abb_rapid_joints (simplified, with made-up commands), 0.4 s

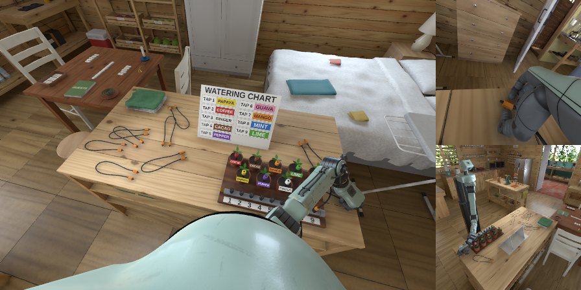R joints 35 30 66 -39 -84 94, 540 -479 818, 17 -15 -97, -57 -82 2, 14, tips 22 33 129, 23 80 131, 8 52 90, -13 49 80. Torso joints 655. Base. Camera 102 18 1628, 59 15 -79, 25 -97 0
MoveAbsJ [35.1,30.1,65.8,-38.5,-83.7,93.8], v10, fine, tool0;
g_MoveTo 13.6;
Set_thumb [22.1,33.2,128.6];
Set_index [23.1,79.8,130.7];
Set_middle [8.1,52.1,89.6];
Set_ring [-13.3,48.7,79.8];
Set_torso [655.0];
Set_base [0.0,0.0,0.0];

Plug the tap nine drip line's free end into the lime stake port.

MoveAbsJ [35.1,30.2,65.2,-38.5,-83.4,94.0], v10, fine, tool0;
g_MoveTo 7.6;
Set_thumb [22.2,37.2,129.0];
Set_index [24.1,74.8,130.7];
Set_middle [8.2,52.2,89.0];
Set_ring [-13.3,48.7,79.9];
